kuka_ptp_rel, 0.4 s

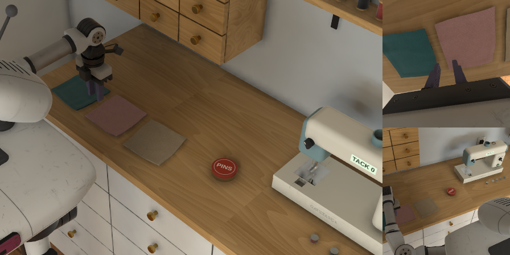R joints -84 99 82 90 81 98 173, 665 342 63, 0 0 -100, 1 -100 0, 30. Torso joints 547. Camera -275 -876 1297, 56 49 -67, 68 -73 3

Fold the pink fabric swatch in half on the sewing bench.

PTP_REL {A1 0.51, A2 -0.28, A3 0.36, A4 -0.55, A5 0.36, A6 -0.26, A7 0.13}
